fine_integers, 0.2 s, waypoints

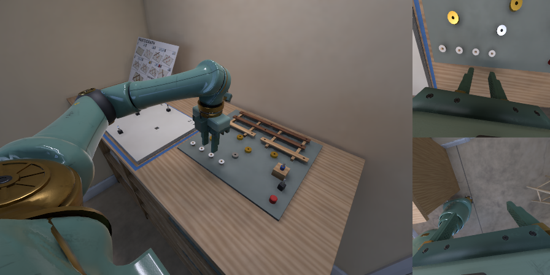R 380 -469 1098, 0 0 -100, 0 -100 0, 110. L 458 326 951, 0 1 -100, -12 -99 -1, 34. Base. Camera 159 59 1310, 56 53 -63, 69 -73 0
38042,-46922,109822,31404,3,3,11000,45834,32619,95095,-31284,1952,47,3379,0,0,0

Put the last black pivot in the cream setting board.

38064,-46933,109806,31417,3,13,11000,47565,27480,95148,-31325,2229,-46,3379,1,-16,0
